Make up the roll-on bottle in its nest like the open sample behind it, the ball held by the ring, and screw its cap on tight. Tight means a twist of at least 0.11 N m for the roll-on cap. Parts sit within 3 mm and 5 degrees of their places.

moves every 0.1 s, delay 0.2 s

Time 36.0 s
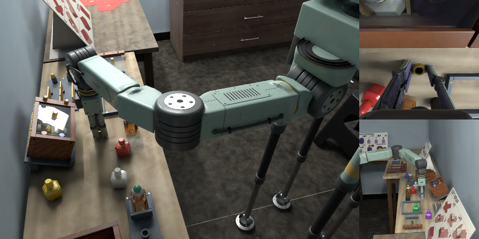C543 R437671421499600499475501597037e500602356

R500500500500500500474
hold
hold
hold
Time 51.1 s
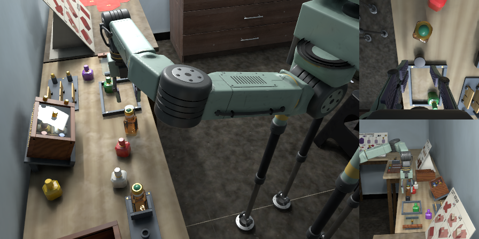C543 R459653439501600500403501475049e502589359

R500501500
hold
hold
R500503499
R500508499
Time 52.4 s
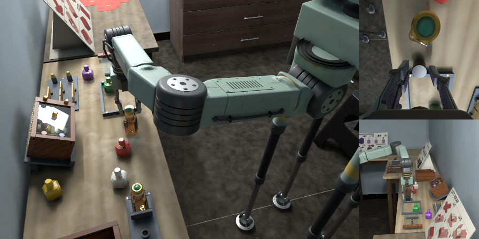C543 R459665438501600500403501475045e501594359

hold
hold
R500500500500500500491
R500500501
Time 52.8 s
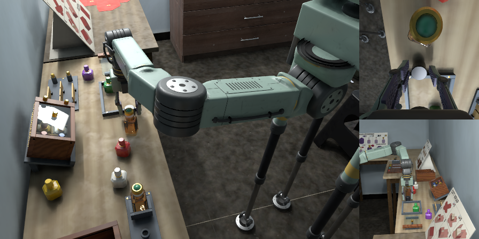C543 R459666438501600500403501475045e500595359

hold
hold
R501500500500500500489
hold
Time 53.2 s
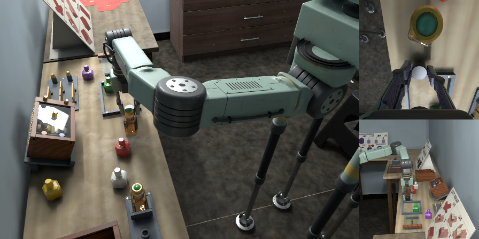C543 R459666438501600500403501475036e500595359

R500500500
hold
hold
R500500500500500500504
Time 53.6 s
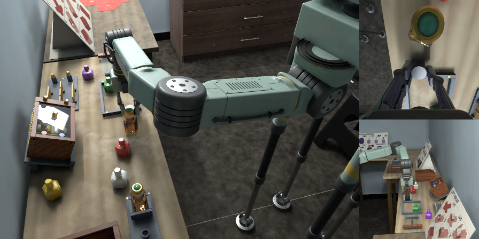C543 R459666438501600500403501475032e500595359

hold
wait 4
R500499500
R501497500
R501496500
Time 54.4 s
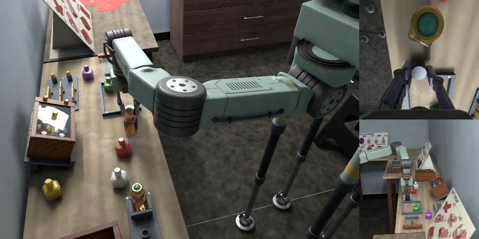C543 R459666438501600500403501475032e500595359

R500495500
R500493500
R500492501
R500491501
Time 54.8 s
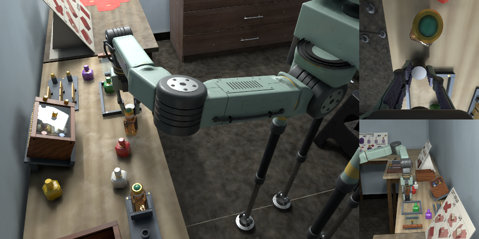C543 R460665438501600500403501475032e501594359

R500490501
R500489500
R500488499500498500500
R500486499500496500500
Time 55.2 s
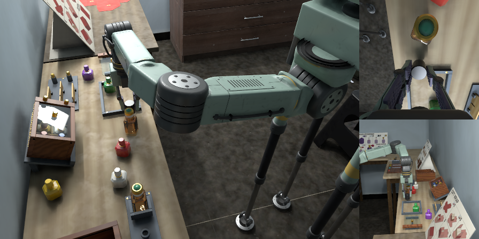C543 R460661439501600500403501475032e501592359

R500484500500494500500
R500485500500492500500
R500484499500489500500
R501482499500487500500
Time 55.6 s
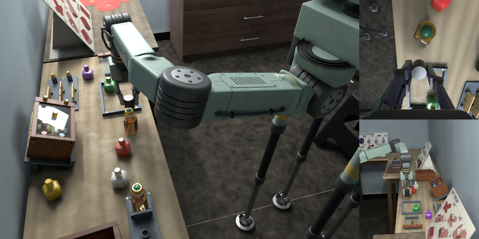C543 R460655439501600500405501470032e502589359

R501481499500485500500
R500481498500483500500
R499481498500482499500
R499480497500482499500e502494500
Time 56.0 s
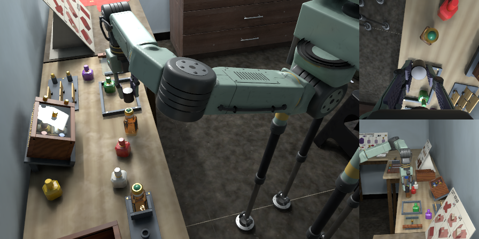C543 R460646438500600500414500449032e504583359

R500480495500483500500e501501497
R501481493499483500500e503498496
R502481491499482500500
R503482489500482500500
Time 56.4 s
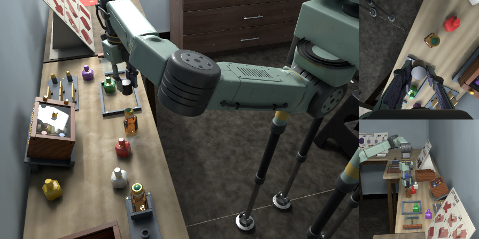C543 R460638437501600500428501430032e505581358

R504484486500483500500
R504487482500483500500e508498487
R504488480500482500500e506506484
R504490478500482500500e509502484
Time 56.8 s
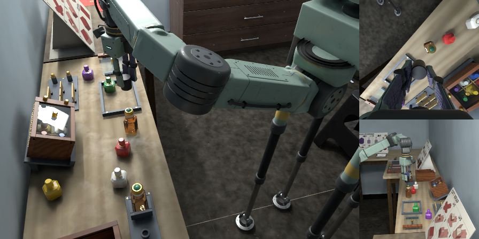C543 R461630432500600500450500413032e508576355

R504492477500483499500
R505493478500483499500
R504494477499482500500
R504496476499482500500
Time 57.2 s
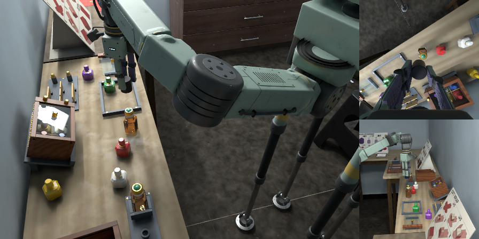C543 R463625422500600501475501403032e513577348

R505497476500482500500
R505498475500482500500e513504482
R504499474500483499500e509512482
R504500474500483499500e512508483
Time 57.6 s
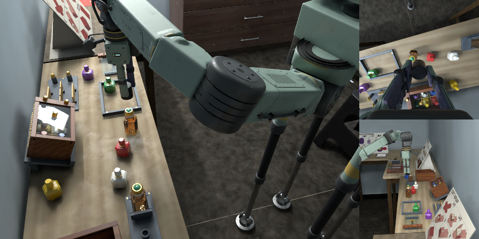C543 R465623412500600501503501400032e520574341

R505500475500482500500
R505500475499482500500
R505500475499483500500
R505501475500482500500
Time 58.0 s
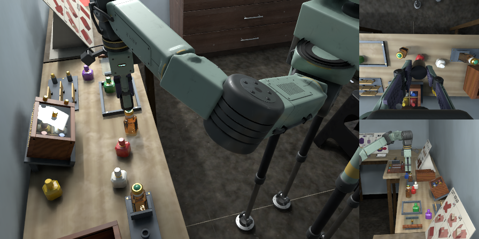C543 R467623400500600501530501405032e525577333

R505500476500482500500
R504500476500482500500
R504501477500483500500
R504502477500483499500
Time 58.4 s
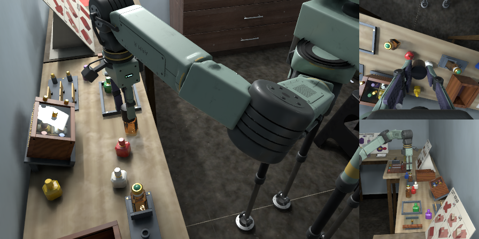C543 R469623389500600501555501416032e533575328

R504502477500482500500e514501491
R504502478500482500500e512508489
R505502478500482500500e510513488
R505503479499483500500e512508490
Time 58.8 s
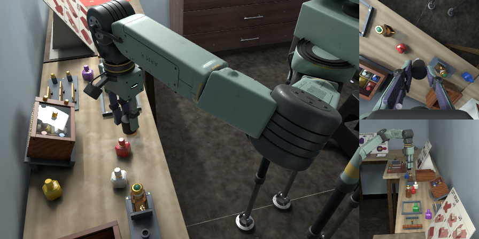C543 R470624379500600501575501434032e540574323

R505504480499482500500
R504503481500482500500
R504502481500482500500
R504503481500483500500
